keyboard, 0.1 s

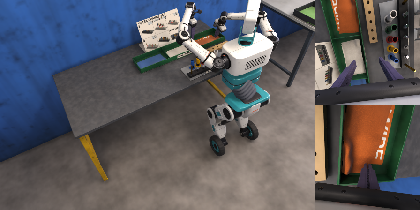R 445 1420 2061, -14 95 28, -43 -31 85, 2. L 169 1222 1809, 0 100 0, 45 0 -89, 80. Base. Camera 2264, -6 76 65, 100 8 0

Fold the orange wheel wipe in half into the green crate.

R> f1 z4
